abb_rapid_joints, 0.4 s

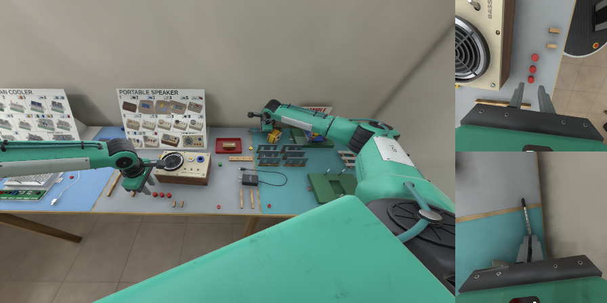R joints 63 55 -74 82 59 -66 139, 704 -457 16, 35 -13 -93, 88 -30 38, 5. L joints 105 36 -126 115 90 -61 -39, 501 162 69, 0 0 -100, -91 42 0, 30. Torso joints 625. Base. Head -20 49. Camera 129 -28 611, 62 -23 -75, -34 -94 0
T_ROB_R: MoveAbsJ [62.7,55.3,-74.4,81.6,58.7,-65.7,139.4], vmax, fine, tool0;
T_ROB_R: g_MoveTo 5.0;
T_ROB_L: MoveAbsJ [105.1,35.7,-125.7,115.0,90.4,-60.6,-39.4], vmax, fine, tool0;
T_ROB_L: g_MoveTo 29.8;
Set_torso [625.1];
Set_base [0.0,0.0,0.0];
Set_head [-20.1,48.7];

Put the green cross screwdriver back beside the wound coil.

T_ROB_R: MoveAbsJ [62.7,55.2,-74.4,81.5,58.7,-65.6,139.4], vmax, fine, tool0;
T_ROB_R: g_MoveTo 21.0;
T_ROB_L: MoveAbsJ [101.8,35.3,-125.8,113.6,87.4,-59.5,-38.7], vmax, fine, tool0;
Set_torso [626.6];
Set_base [0.1,0.0,0.0];
Set_head [-20.2,48.7];
